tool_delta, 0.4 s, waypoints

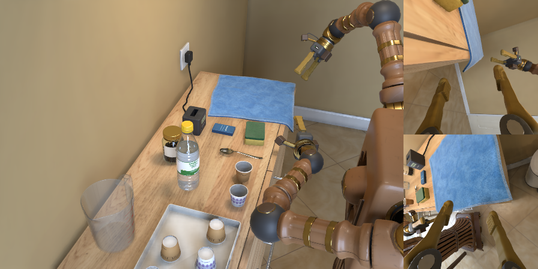R 399 707 1349, -58 76 -28, 54 62 58, 70. L 330 786 1062, 2 21 98, 4 -98 21, 89. Camera 789, 0 60 80, 100 0 0

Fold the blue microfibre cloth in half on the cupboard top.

R509541486526518527500 L499499513500501500504
